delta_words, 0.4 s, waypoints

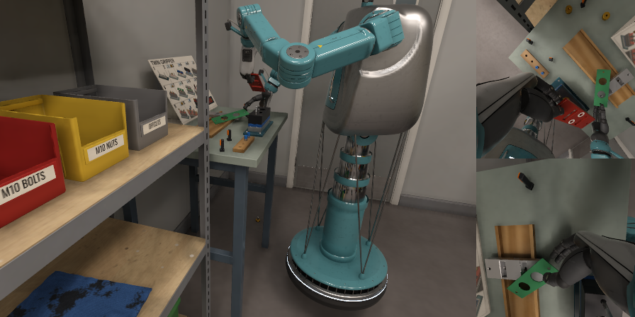R 53 315 1371, -84 44 -32, 32 88 36, 33, tips 15 23 124, 24 71 125, 6 71 125. L 51 128 1152, 25 52 82, 15 -85 50, 0, tips 14 -40 124, 24 -52 125, 6 -53 125. Base. Camera 1210, 1 37 93, 100 -3 0

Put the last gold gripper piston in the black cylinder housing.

R left 7 down 3 near 4 tipnear 1 tipleft 2 close 1t500500500i500500500m500499500 L right 0 tipaway 0t508468484i495518491m499514491 B500500500
